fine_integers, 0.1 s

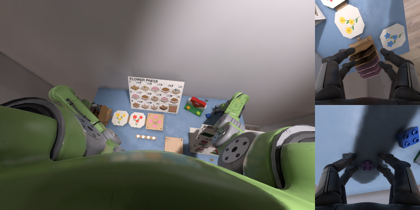R 472 -501 802, 0 0 -100, 23 97 0, 47, tips 18 -32 147, 18 31 147, -18 32 147, -18 -32 147. L 291 473 992, -1 0 -100, -89 45 0, 58, tips 19 37 146, 18 -37 147, -18 -37 147, -18 37 146. Base. Camera 93 5 1666, 41 4 -91, 11 -99 0
47155,-50122,80224,3568,31194,-69,4712,1835,-3179,14679,1842,3133,14684,-1842,3179,14676,-1842,-3185,14675,29128,47251,99157,16464,-26684,-25,5768,1864,3668,14625,1842,-3701,14686,-1842,-3726,14691,-1842,3652,14602,0,0,0

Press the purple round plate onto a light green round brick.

47151,-50055,79877,3563,31163,-90,4743,1835,-3131,14698,1842,3167,14689,-1842,3213,14682,-1842,-3220,14681,29104,47266,99156,16464,-26684,-27,5747,1864,3671,14622,1842,-3692,14692,-1842,-3717,14697,-1842,3681,14606,5,-15,-2
